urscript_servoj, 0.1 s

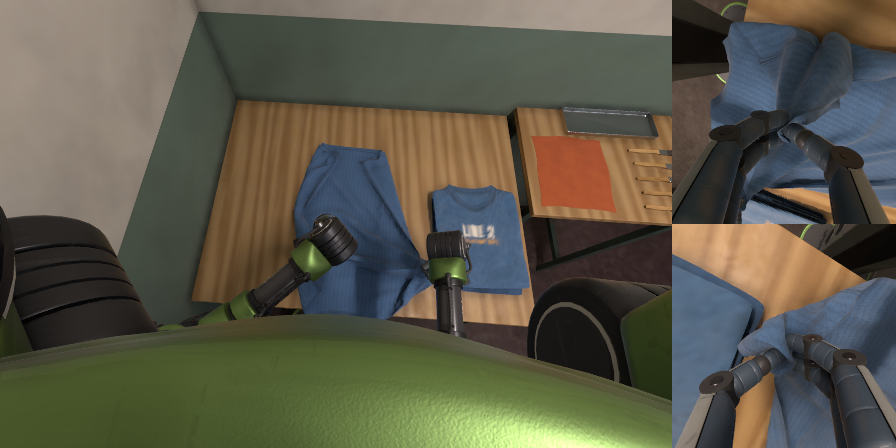R joints 2 -26 111 -29 -74 -118, 291 -266 87, -16 10 -98, -49 86 17, 0, tips 0 -6 143, 12 8 145, -12 7 145. L joints -48 -17 118 -30 -87 -117, 302 35 171, -12 -3 -99, 95 30 -13, 0, tips 0 7 146, 12 -4 146, -12 -4 148. Torso joints 798. Base. Camera 86 4 977, 35 3 -94, 7 -100 0
servoj([0.0343, -0.4454, 1.9321, -0.5060, -1.2844, -2.0651]) # right
rq_move(255) # right
set_thumb([0.000, -0.006, 0.143]) # right
set_index([0.012, 0.008, 0.145]) # right
set_middle([-0.012, 0.007, 0.145]) # right
servoj([-0.8324, -0.2969, 2.0681, -0.5171, -1.5178, -2.0428]) # left
rq_move(255) # left
set_thumb([0.000, 0.007, 0.146]) # left
set_index([0.012, -0.004, 0.146]) # left
set_middle([-0.012, -0.004, 0.148]) # left
set_torso([0.798])
set_base([0.000, 0.000, 0.0000])

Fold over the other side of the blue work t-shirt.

set_thumb([0.000, 0.013, 0.131]) # right
set_index([0.012, -0.009, 0.137]) # right
set_middle([-0.012, -0.009, 0.137]) # right
servoj([-0.9033, -0.2684, 1.9792, -0.5211, -1.4423, -1.9914]) # left
set_thumb([0.000, -0.021, 0.129]) # left
set_index([0.012, 0.015, 0.136]) # left
set_middle([-0.012, 0.019, 0.135]) # left
